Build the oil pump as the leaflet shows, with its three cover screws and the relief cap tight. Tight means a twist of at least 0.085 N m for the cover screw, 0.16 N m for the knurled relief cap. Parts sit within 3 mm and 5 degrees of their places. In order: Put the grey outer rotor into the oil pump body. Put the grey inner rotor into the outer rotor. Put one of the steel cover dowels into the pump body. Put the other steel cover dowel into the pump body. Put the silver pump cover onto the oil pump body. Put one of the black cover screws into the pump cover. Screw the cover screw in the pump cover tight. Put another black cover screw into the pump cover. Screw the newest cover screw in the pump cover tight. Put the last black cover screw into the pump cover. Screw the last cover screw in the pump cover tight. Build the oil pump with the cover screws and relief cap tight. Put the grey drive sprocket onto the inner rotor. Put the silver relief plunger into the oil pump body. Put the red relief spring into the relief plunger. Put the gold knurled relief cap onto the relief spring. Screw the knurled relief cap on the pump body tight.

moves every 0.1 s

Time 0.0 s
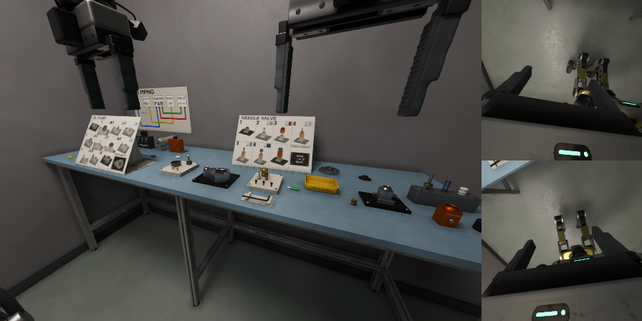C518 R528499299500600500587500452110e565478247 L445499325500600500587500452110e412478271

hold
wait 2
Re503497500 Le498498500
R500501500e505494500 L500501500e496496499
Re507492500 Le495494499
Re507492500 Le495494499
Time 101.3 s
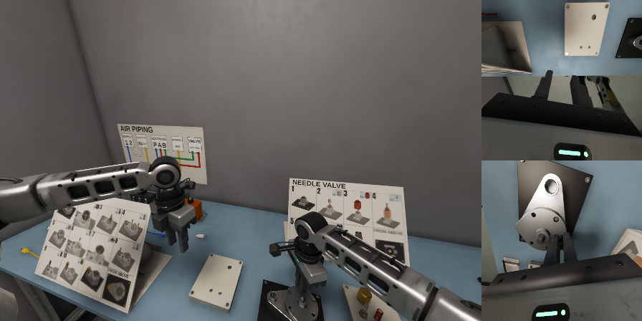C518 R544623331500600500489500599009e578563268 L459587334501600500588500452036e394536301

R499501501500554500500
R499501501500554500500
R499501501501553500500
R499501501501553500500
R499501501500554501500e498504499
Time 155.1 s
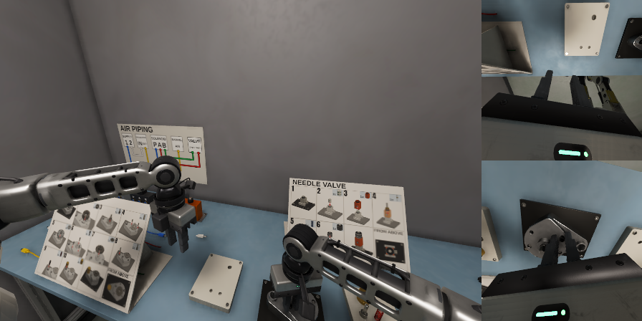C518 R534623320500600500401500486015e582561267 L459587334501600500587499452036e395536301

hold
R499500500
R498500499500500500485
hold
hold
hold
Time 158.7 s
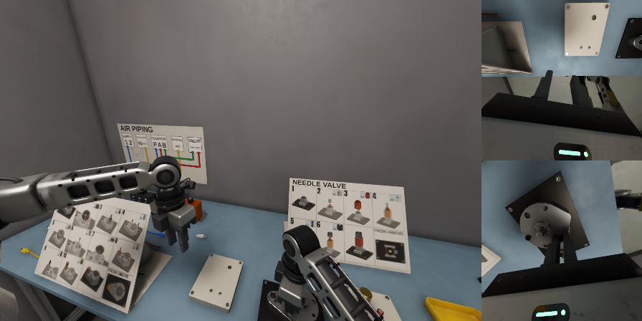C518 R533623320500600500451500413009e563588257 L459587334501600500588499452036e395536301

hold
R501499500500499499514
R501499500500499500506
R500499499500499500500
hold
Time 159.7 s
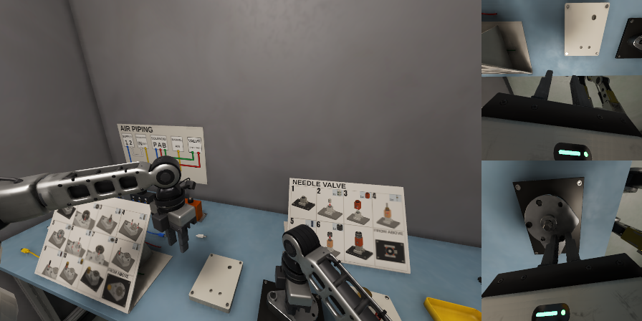C518 R533623320500600500501500400015e567585258 L459587334501600500588499452036e395536301

R500500500500446500500
R500500500500446500500
R500500500500445500500
R500500500500445500500
R500500500500446500500e511486505
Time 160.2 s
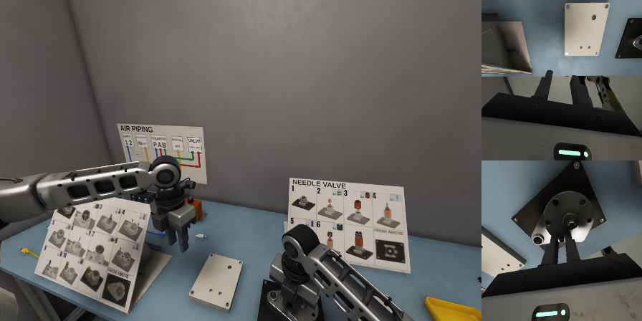C518 R534623320500600500579500439015e574580261 L459587334501600500588499452036e395536301

R500500500500446500500
R500500500499446500500
R500500500499446500500
R500500500500446500500
R500500500500446500500
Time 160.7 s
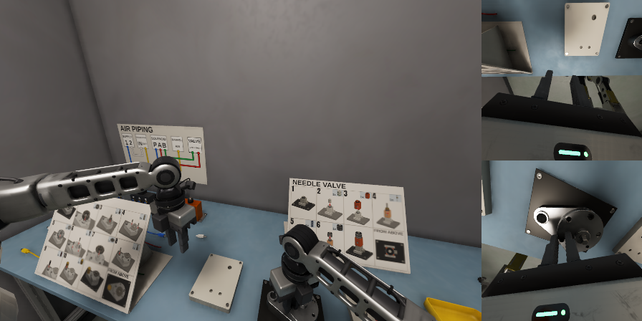C518 R534623320500600500591500543015e578573263 L459588334501600500587499452036e395536301

R500500500500445500500
R501499500500445500500
R500500500500446500500
R500500500500446500500
R500500500500446500500e505488504
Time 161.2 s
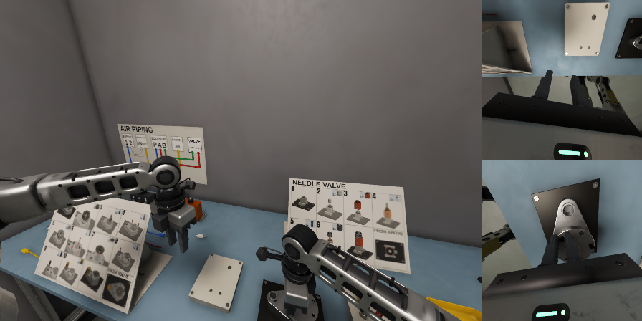C518 R534623320500600500513500599015e580569265 L459588334501600500588499452036e395536301

R500499500500446500500
R500500500500445500500
R500500500500445500500
R500500500500446500500
R500500500500446500500
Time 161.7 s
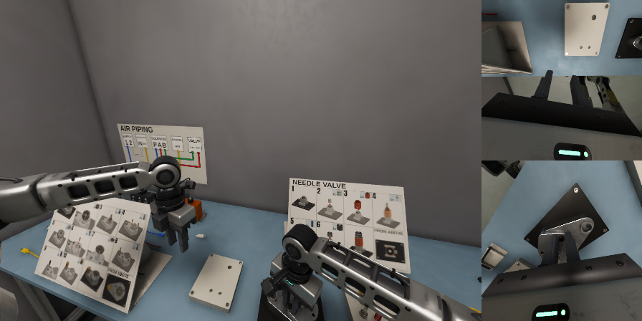C518 R534623320500600500423500564015e582563266 L459587334501600500588499452036e395536301

R500500500500445500500
R500500501500445500500
R500500500500446500500
R500500500500450500500
R500500500500468500500
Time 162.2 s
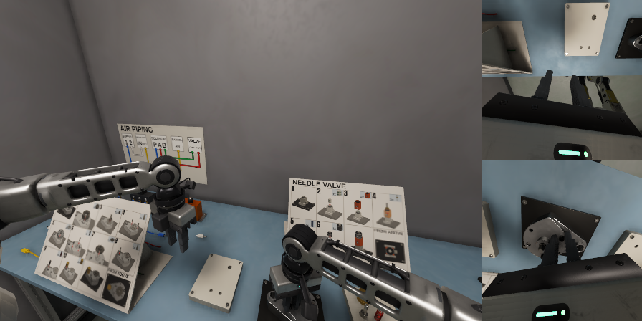C518 R534623320500600500404500472015e582560267 L459587334501600500588499452036e395536301

R500500500500488500500
hold
hold
R500500500500500500486
hold
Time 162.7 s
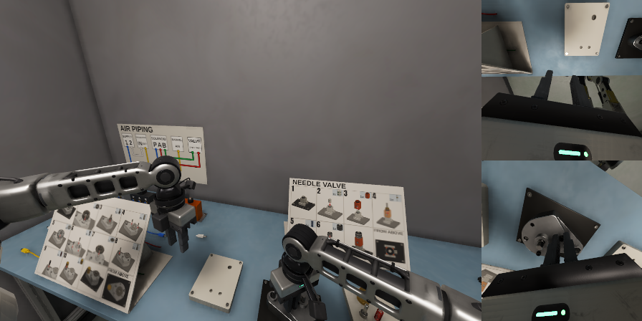C518 R534623320500600500408500461009e582560267 L459587334501600500587499452036e395536301

hold
hold
R500500500500512500500e500498501
R500500500500534500500
R500500500500550500500
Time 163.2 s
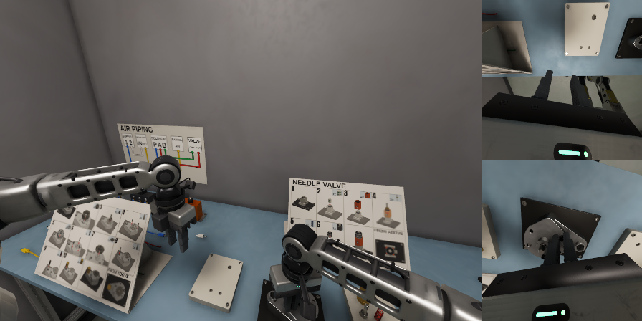C518 R534623320500600500400500493009e582560267 L459587334501600500588499452036e395536301

R500500500500555500500
R500500500500556500500
R500500500500556500500
R500500500500556500500e499505498
R500500500500556500500
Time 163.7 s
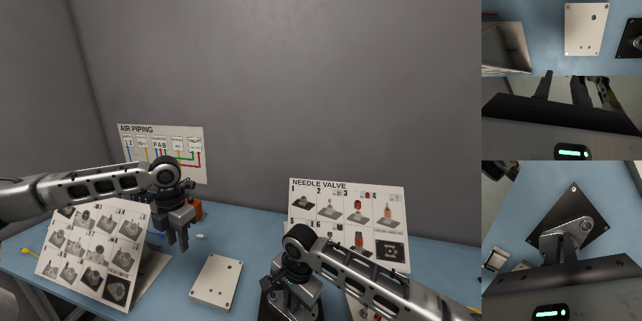C518 R534623320500600500442500582009e582564266 L459587334501600500588499452036e395536301

R500500500500556500500
R500500500500556500500
R500500500500556500500
R499500500500556500500
R499500501500556500500
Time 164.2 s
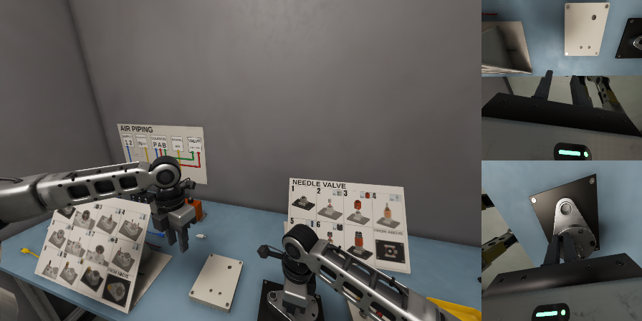C518 R534623320500600500541500591009e580569265 L459587334501600500588499452036e394536301

R499500501500556500500e496507498
R499500501500556500500
R500500501501555500500
R500500501501555500500
R500500501500556500500
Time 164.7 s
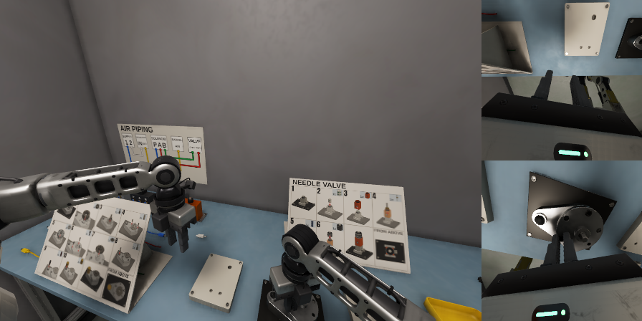C518 R534623320500600500597500523009e577574263 L459587334501600500588499452036e395536301

R500500501500556500500
R500500501501556500500
R500499501501556500500e493510496
R500499501501556500500
R500499501500556500500
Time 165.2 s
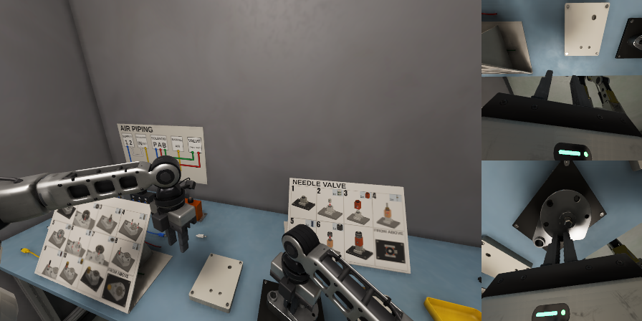C518 R533623320500600500562500421009e573580261 L459587334501600500588499452036e395536301

R500499501500556500500
R500499501501556500500e489509496
R500499501501556500500
R500499501500543500500
R500499500500521500500
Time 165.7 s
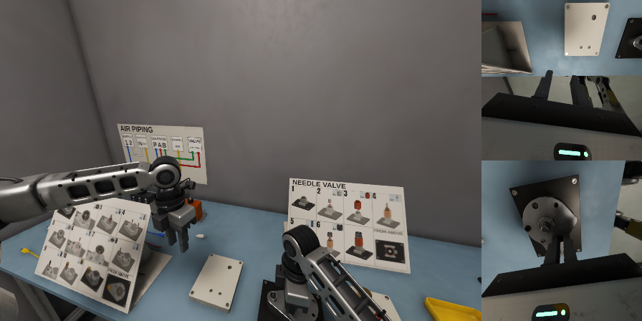C518 R533623320500600500477500403009e566586258 L459587334501600500587499452036e395536301

hold
hold
R500499500500500500500
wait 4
R500498500
hold
hold
R500498500500500500515
R500498500500500500506
hold
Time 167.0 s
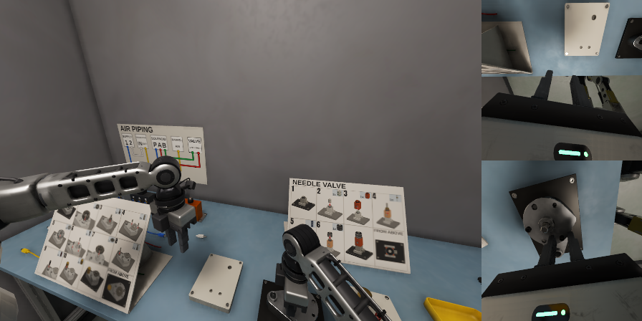C518 R533623320500600500475500403014e566586258 L459587334501600500588499452036e395536301

hold
R500501500500488500500
R500501500500466500500
R501500500500450500500
R500500500500444500500e516488505
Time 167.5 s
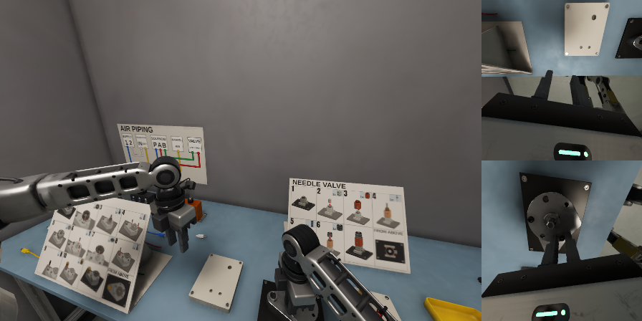C518 R533623320500600500518500402015e569584259 L459588334501600500588499452036e395536301

R500500500500444500500
R500500500500444500500
R500500500500444500500
R500500500500444500500
R500500500500444501500
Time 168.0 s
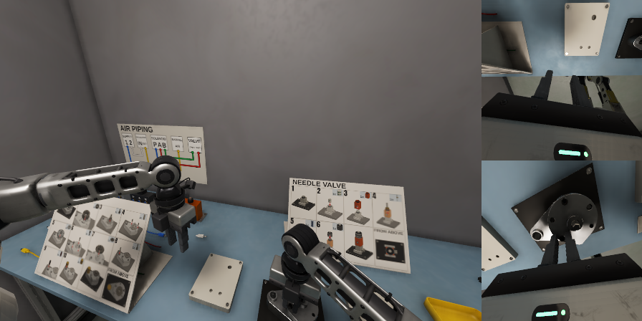C518 R533623320500600500594500465015e575578262 L459587334501600500588499452036e395536301

R500500500500444501500
R500500500500444500500e509486505
R500499500500444500500
R501499500500444500500
R500500500500444500500
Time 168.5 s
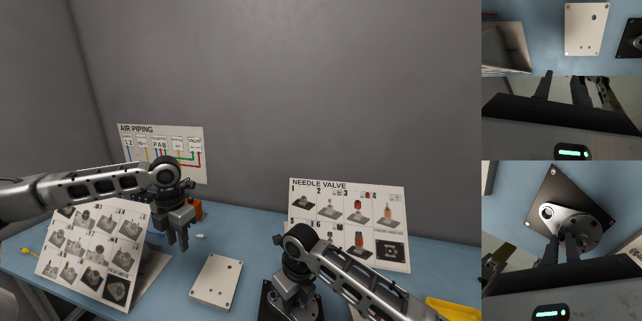C518 R534623320500600500578500563015e579571264 L459587334501600500588499452036e395536301

R500500500500444500500
R500500500500445500500
R500500500500445500500
R499500500500444500500
R500500500500444500500
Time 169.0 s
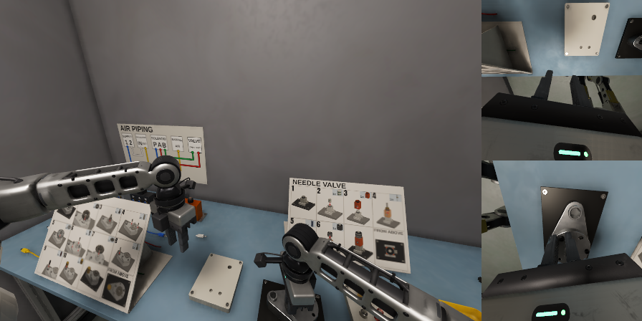C518 R534623320500600500497500600015e581567265 L459587334501600500587499452036e395536301

R500500500500444500500e504488503
R500500500500444500500
R501499500500444500500
R500500500500444500500
R500500500500444501500
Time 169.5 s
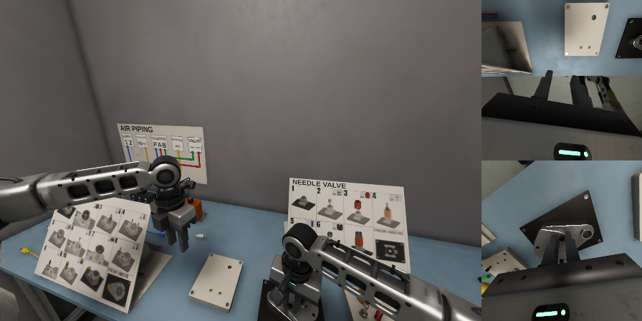C518 R534623320500600500408500539015e582562267 L459587334501600500587499452036e395536301

R500500500500444501500
R500500500500444500500
R500500500501456500500
R500500500500478500500
R500500500500494500500
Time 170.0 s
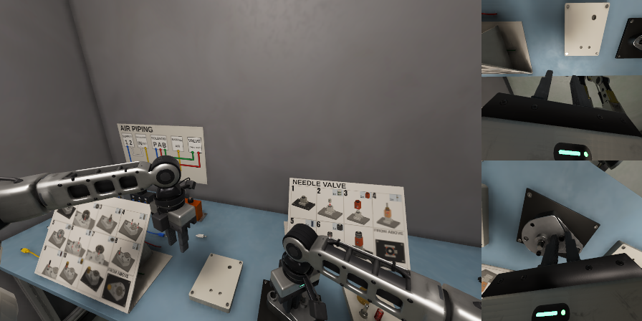C518 R534623320500600500408500460015e583559268 L459587334501600500587499452036e395536301

hold
hold
hold
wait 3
R500501500500500500486
hold
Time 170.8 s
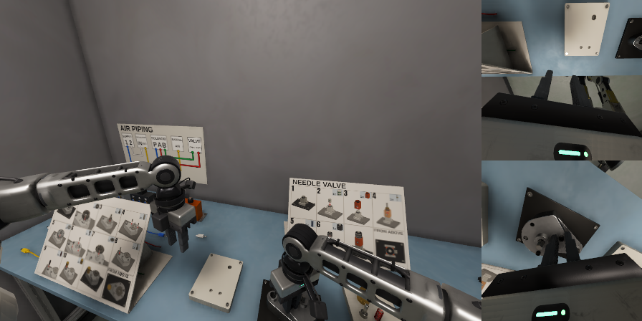C518 R534623320500600500408500460009e583559268 L459587334501600500588499452036e395536301

R500500500
hold
R500500500500512500500
R500500500500534500500e500502499
R500500500500550500500
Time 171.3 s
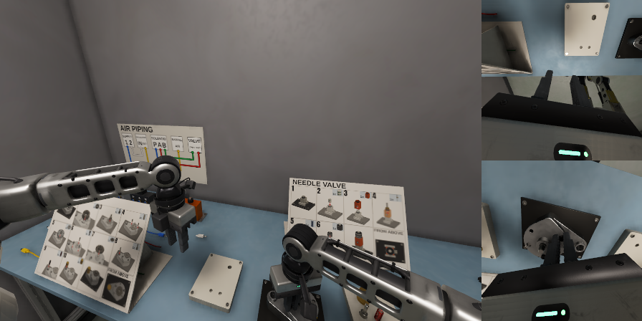C518 R534623320500600500400500491009e583560267 L459587334501600500588499452036e395536301

R500500500500556500500
R500500500500556500500
R500501500500556500500e499504499
R500500500500556500500
R500500500500556500500
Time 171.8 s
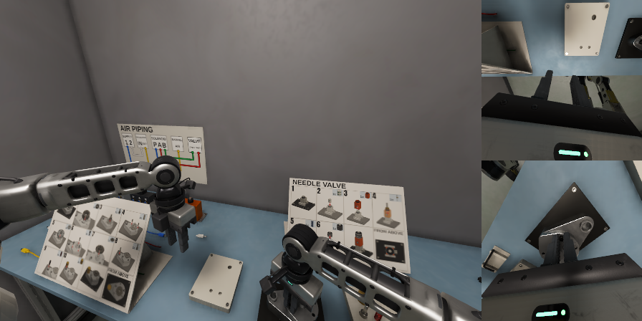C518 R534623320500600500441500581009e582563266 L459587334501600500588499452036e395536301

R500500500500556500500
R500500500500556500500
R500500500500556500500
R500500500500556500500
R500500500500556501500
